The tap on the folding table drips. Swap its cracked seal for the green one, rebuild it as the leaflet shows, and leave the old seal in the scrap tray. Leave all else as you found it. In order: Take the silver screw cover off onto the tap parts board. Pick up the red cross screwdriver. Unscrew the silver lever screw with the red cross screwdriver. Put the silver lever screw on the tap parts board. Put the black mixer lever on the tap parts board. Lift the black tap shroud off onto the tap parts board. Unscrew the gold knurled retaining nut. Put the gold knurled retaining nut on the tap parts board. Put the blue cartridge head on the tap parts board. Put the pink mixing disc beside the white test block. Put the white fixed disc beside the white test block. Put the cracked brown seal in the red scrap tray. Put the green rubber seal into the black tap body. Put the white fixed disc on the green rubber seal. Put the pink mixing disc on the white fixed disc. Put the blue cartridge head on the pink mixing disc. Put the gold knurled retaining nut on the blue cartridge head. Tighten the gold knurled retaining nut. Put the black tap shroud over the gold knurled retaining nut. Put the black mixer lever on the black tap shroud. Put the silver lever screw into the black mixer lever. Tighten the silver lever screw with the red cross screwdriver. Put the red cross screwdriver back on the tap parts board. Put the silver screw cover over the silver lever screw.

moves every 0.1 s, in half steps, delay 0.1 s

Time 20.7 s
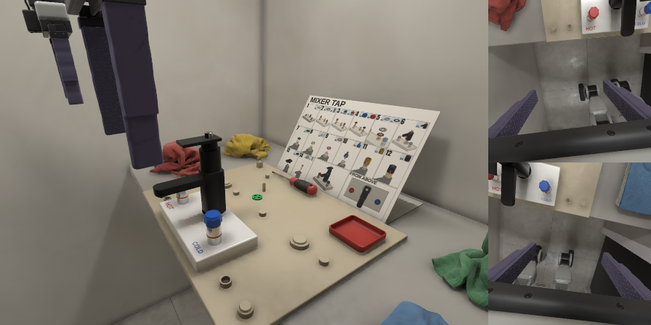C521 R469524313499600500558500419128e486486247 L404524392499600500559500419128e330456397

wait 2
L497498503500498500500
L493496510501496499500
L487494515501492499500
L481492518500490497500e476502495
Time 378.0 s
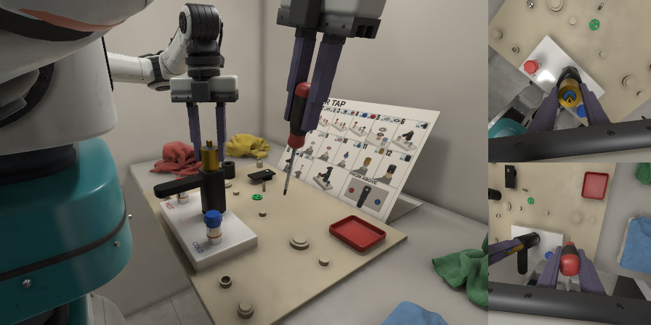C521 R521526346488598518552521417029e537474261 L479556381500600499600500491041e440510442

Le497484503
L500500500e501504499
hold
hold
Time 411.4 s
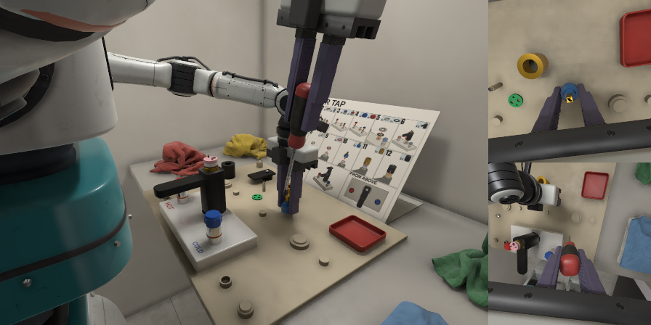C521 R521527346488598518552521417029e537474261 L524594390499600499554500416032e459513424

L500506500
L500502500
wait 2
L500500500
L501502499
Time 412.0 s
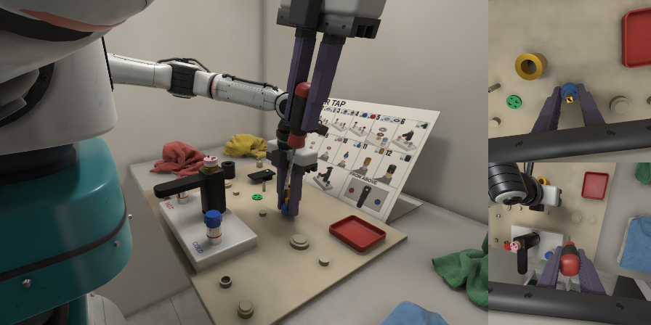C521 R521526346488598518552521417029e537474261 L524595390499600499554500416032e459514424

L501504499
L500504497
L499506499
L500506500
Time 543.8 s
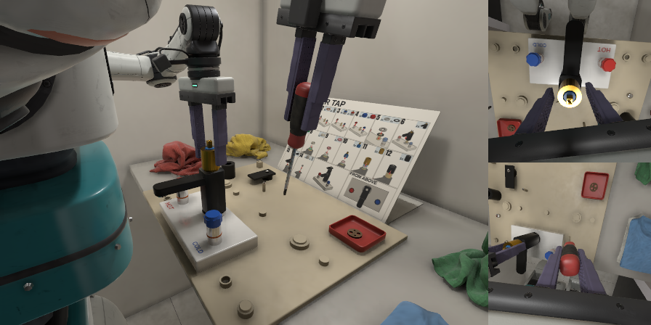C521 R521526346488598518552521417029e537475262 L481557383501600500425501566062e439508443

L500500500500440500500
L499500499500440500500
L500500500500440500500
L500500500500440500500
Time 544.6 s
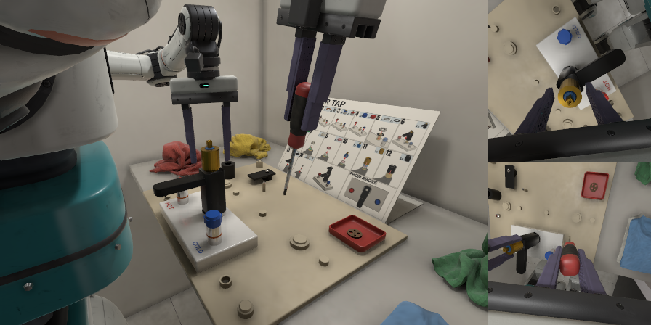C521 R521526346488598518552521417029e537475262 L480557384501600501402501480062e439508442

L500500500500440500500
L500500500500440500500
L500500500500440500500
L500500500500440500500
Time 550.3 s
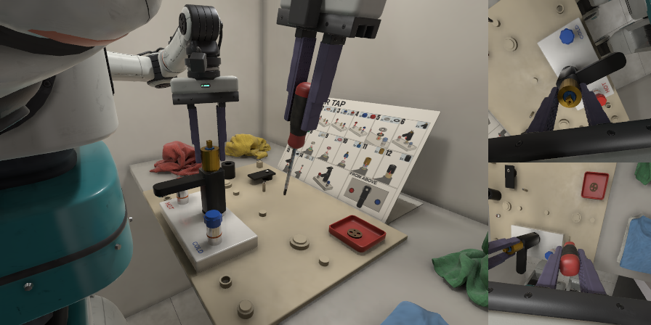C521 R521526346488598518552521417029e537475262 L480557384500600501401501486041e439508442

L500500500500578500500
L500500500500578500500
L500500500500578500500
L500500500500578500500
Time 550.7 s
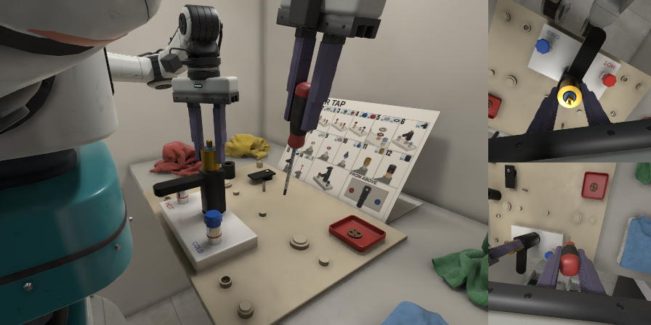C521 R521526346488598518552521417029e537475262 L480557384501600501410500544041e439509442

L500500500500578500500
L500500500500578500500
L500500500500578500500
L500500500500578500500
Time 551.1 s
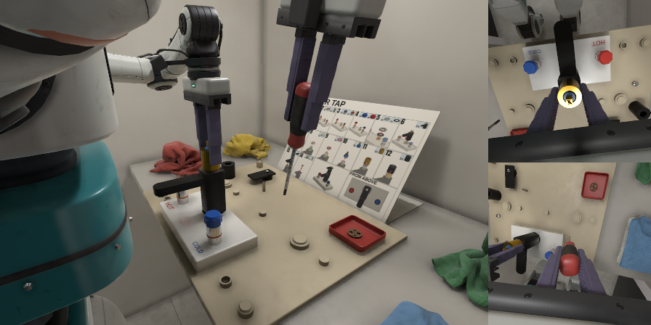C521 R521526346488598518552521417029e537475262 L481557383501600500451500587041e439510442

L500500500500578500500
L500500500500576500500
L500500500500576500500
L500500500500578500500
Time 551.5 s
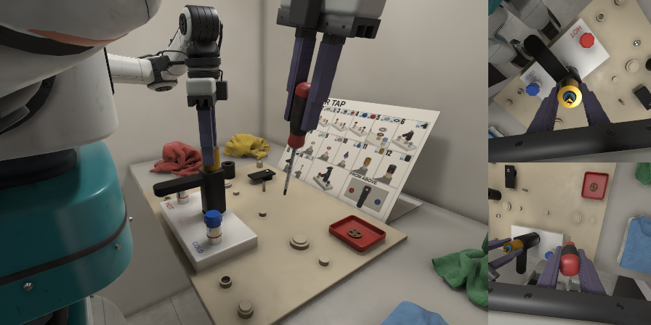C521 R521526346488598518552521417029e537475262 L481557382501600499508500600041e439511442

L500500500500568500500
L500500500500538500500
L500500500500512500500
hold
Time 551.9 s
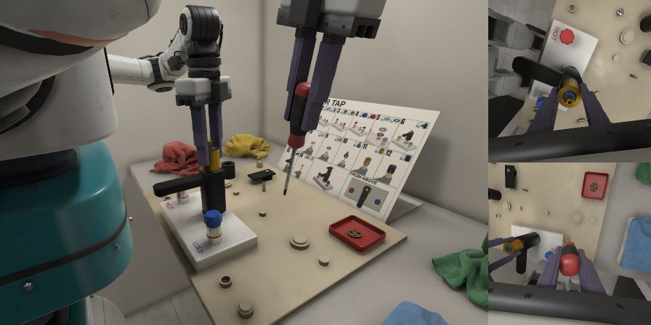C521 R521526346488598518552521417029e537475262 L480557382501600499546500589041e439511442

hold
L500500500500500500521
hold
hold
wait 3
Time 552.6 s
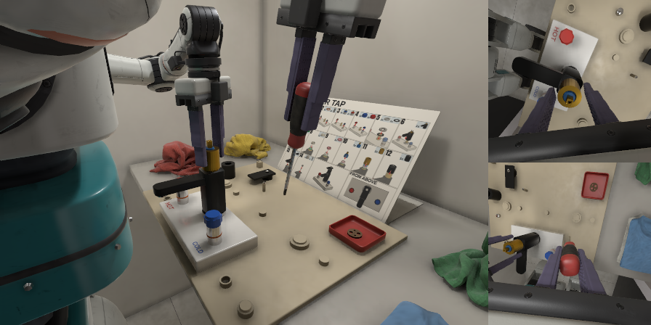C521 R521526346488598518552521417029e537475262 L481557382501600499546500589062e439511442

hold
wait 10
L500500500500492500500
L500500500500470500500
L500500500500448500500
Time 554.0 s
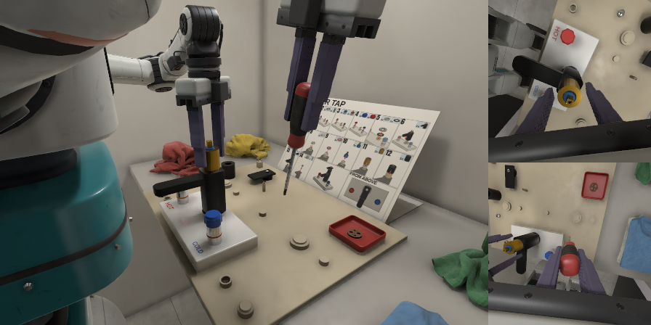C521 R521526346488598518552521417029e537475262 L481557382501600499541500591062e439511442

L500500500500440500500
L500500500500440500500
L500500500500440500500
L500500500500440500500
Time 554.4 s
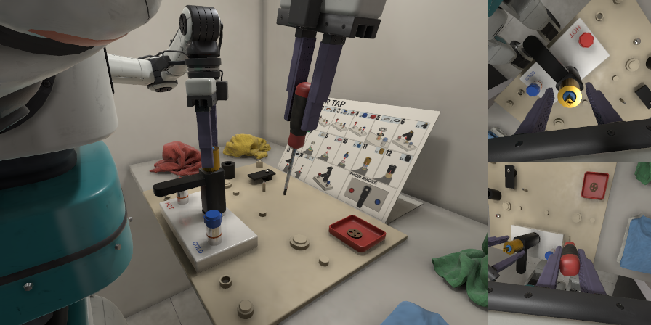C521 R521526346488598518552521417029e537475262 L481557382501600499497501600062e439511442

L500500500500440500500
L500500500500440500500
L500500500500440500500
L500500500500440500500
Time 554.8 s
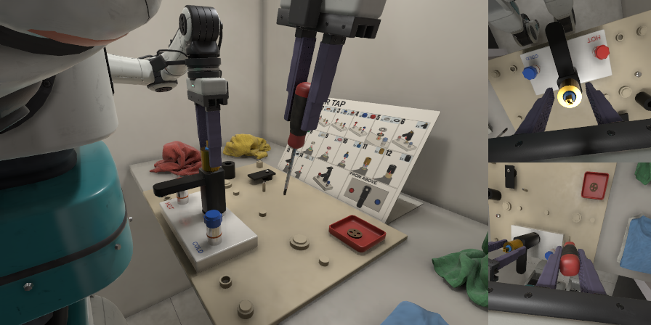C521 R521526346488598518552521417029e537475262 L481557383501600500452501588062e439511442

L500500500500440500500
L500500500500440500500
L500500500500440500500
L500500500500440500500
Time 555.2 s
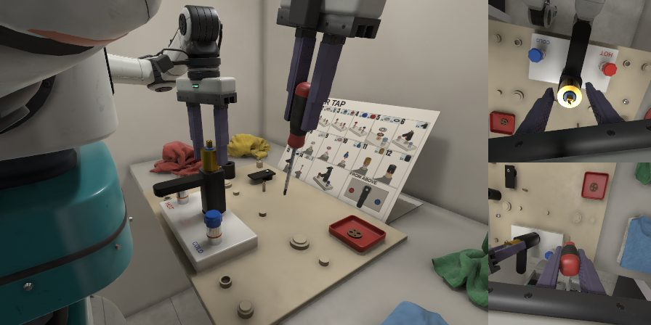C521 R521526346488598518552521417029e537475262 L480557383501600500418501557062e439511442

L500500500500440500500
L500500500500440500500
L500500500500440500500
L500500500500440500500
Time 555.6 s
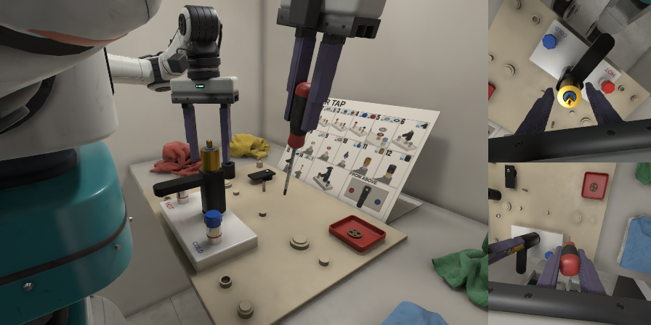C521 R521526346488598518552521417029e537475262 L480557384501600501401501514062e439511442

L500500500500440500500
L499500499500440500500
L499500499500440500500
L500500500500440500500
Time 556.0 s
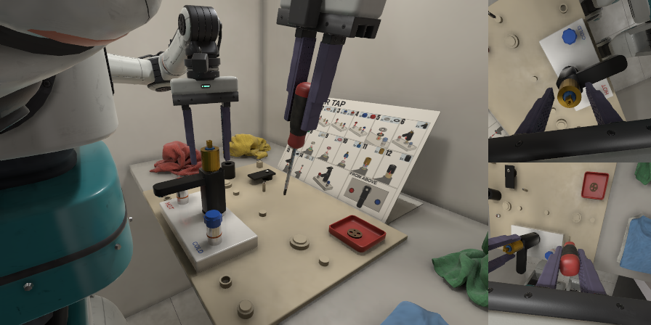C521 R521526346488598518552521417029e537475262 L479557384501600501405501468062e439511442

L501500501500440500500
L503500500500440500500
L500500500500440500500
L499500499500440500500
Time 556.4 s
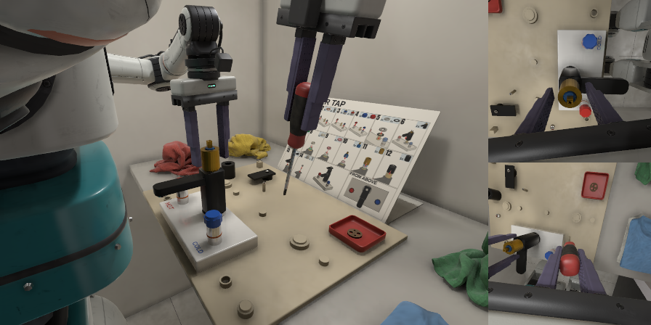C521 R521526346488598518552521417029e537475262 L479557383500600502429501429062e440511442

L500498500500448500500
L500498500500472500500
L500500500500492500500
hold
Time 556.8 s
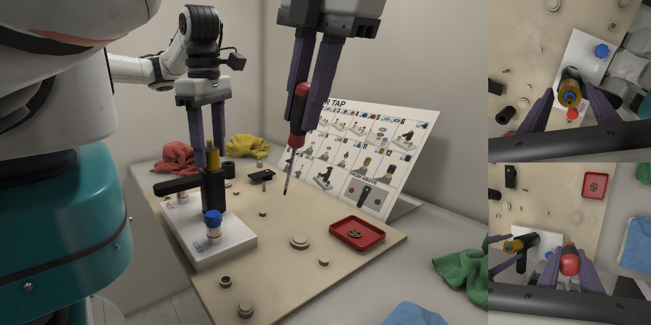C521 R521526346488598518552521417029e537475262 L479557383500600502454501411062e440510441

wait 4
L500500500500500500496
hold
hold
hold
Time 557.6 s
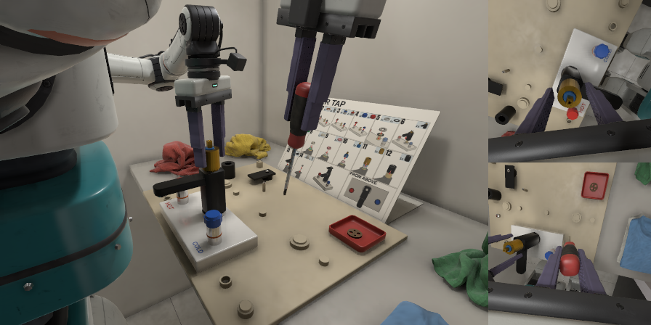C521 R521526346488598518552521417029e537475262 L479557383500600502454501411059e440510441

L500500500500500500496
hold
L500500500500500500496
hold
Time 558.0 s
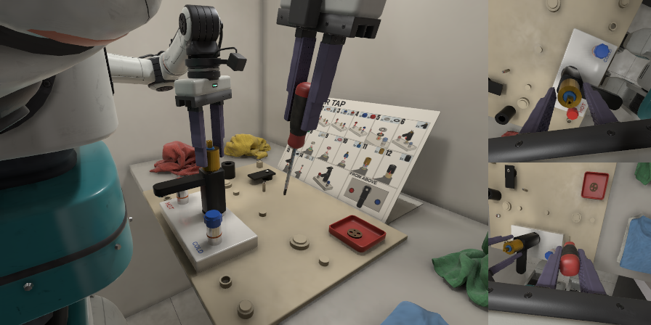C521 R521526346488598518552521417029e537475262 L479557383500600502454501411050e440510441

L500500500500500500496
hold
L500500500500500500496
hold
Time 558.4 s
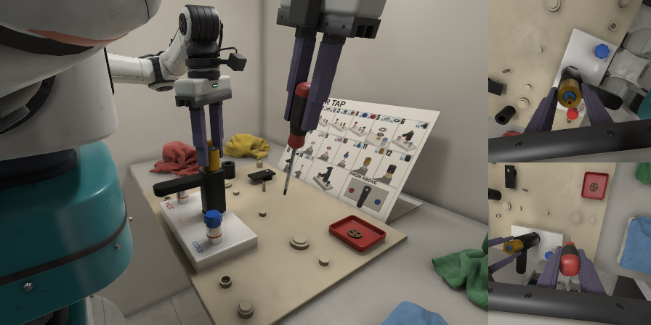C521 R521526346488598518552521417029e537475262 L479557383500600502454501411042e440510441

L500500500500500500496
hold
L500500500500500500496
hold
hold
hold
L500500500500500500500
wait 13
L500500500500510500500
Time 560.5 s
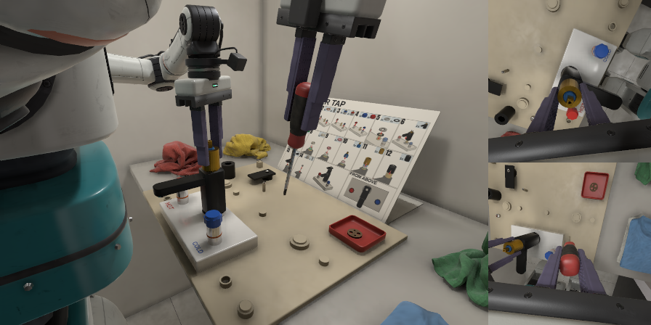C521 R521526346488598518552521417029e537475262 L479557383499600501454501411041e440511441

L500500500500538500500
L500500500500562500500
L500500500500572500500
L500500500500574500500
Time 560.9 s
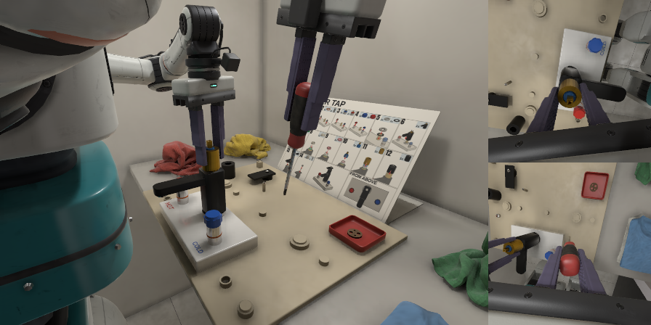C521 R521526346488598518552521417029e537475262 L479557383500600501432501426041e440511441

L500500500500574500500
L500500500500574500500
L500500500500574500500
L500500500500574500500
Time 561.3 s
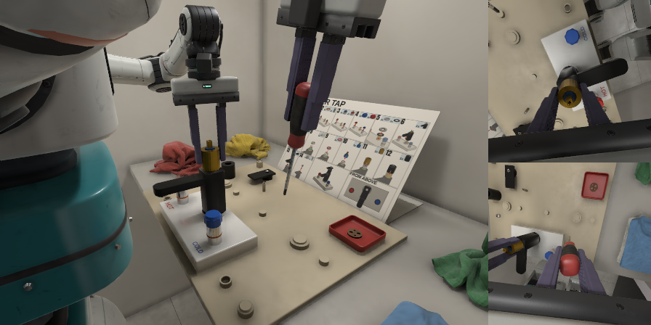C521 R521526346488598518552521417029e537475262 L479557384500600501403500475041e440511441

L500500500500574500500
L500500500500574500500
L500500500500572500500
L500500500500572500500
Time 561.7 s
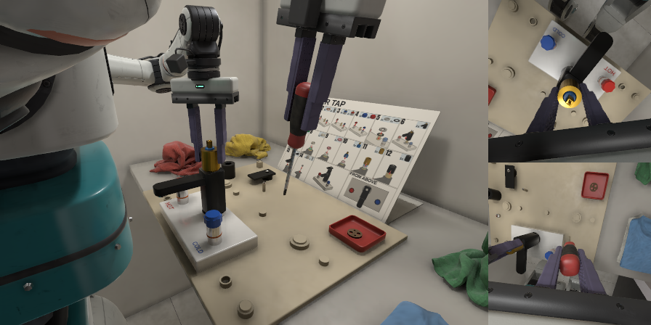C521 R521526346488598518552521417029e537475262 L480557383501600501405500531041e440512441

L500500500500574500500
L500500500500574500500
L500500500500564500500
L500500500500536500500
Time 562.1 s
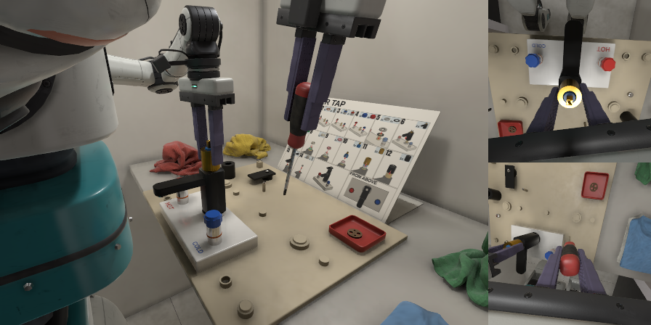C521 R521526346488598518552521417029e537475262 L480557383501600500436500577041e439512441

L500500500500512500500
hold
hold
L500500500500500500521
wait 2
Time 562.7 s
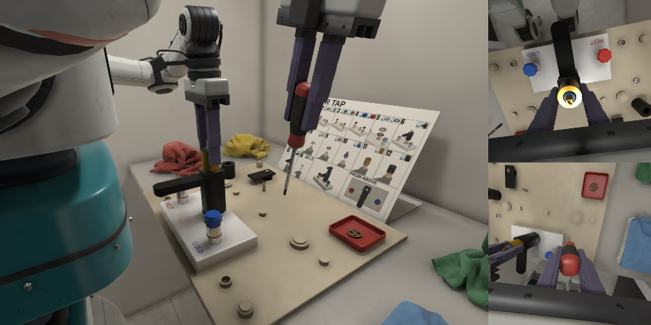C521 R521526346488598518552521417029e537475262 L481557383501600500449500586041e439512441

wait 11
L500500500500500500496
hold
hold
hold
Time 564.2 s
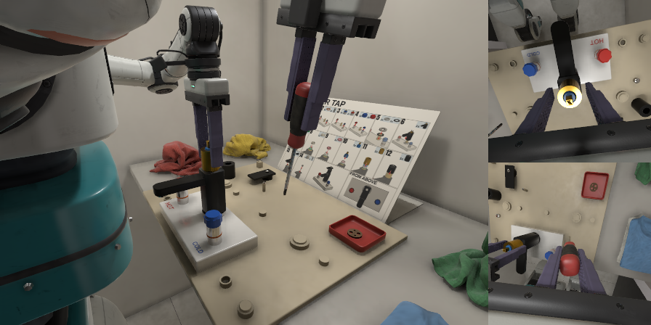C521 R521526346488598518552521417029e537475262 L481557383501600500449500586062e439512441

hold
L500500500500500500496
hold
L500500500500500500496
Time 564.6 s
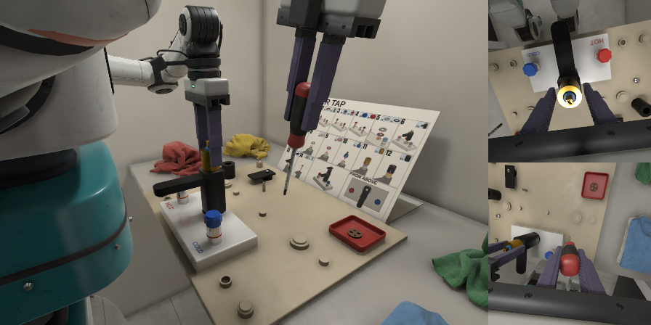C521 R521526346488598518552521417029e537475262 L481557383501600500449500586054e439512441

hold
L500500500500500500496
hold
L500500500500500500496
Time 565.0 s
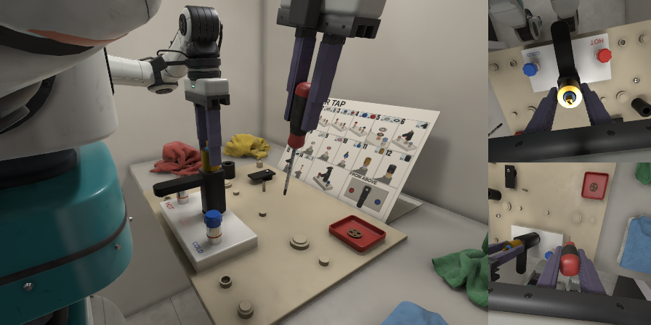C521 R521526346488598518552521417029e537475262 L481557383501600500449500586046e439512441

hold
L500500500500500500496
hold
L500500500500500500496
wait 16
L500500500500504500500
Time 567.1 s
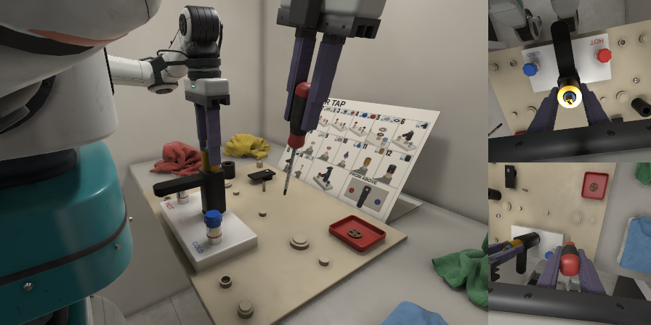C521 R521526346488598518552521417029e537475262 L481557383501600500449500586041e439512441

L500500500500514500500
L500500500500526500500
L500500500501530499500
L500500500501530499500
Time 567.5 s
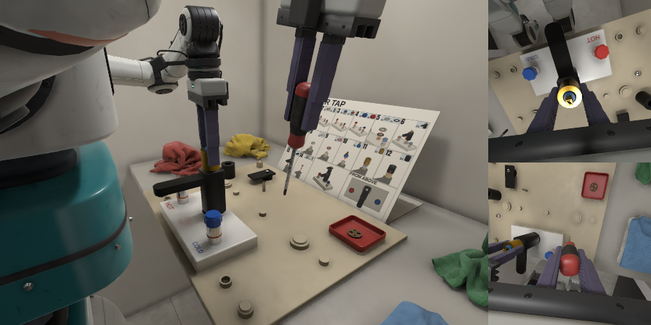C521 R521526346488598518552521417029e537475262 L481557383501600500462500592041e439512441

L500500500500530500500
L500500500500530500500
L500500500500530500500
L500500500500530500500
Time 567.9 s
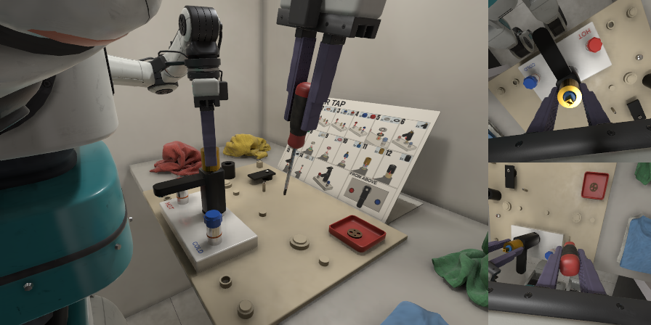C521 R521526346488598518552521417029e537475262 L481557383502600500484500599041e439512441

L500500500500530500500
L500500500500530500500
L500500500500530500500
L500500500500530500500
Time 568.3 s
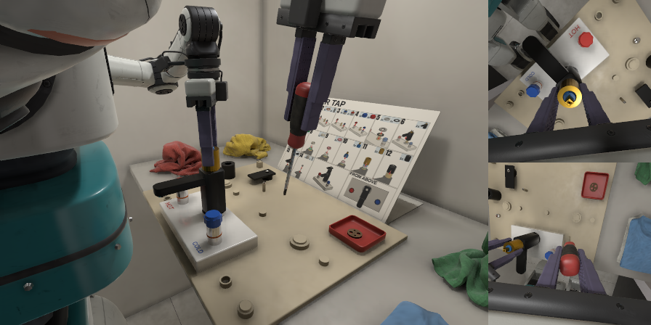C521 R521526346488598518552521417029e537475262 L481557382501600500507500600041e439513441

L500500500500530500500
L500500500500530500500
L500500500501530499500
L500500500501530499500
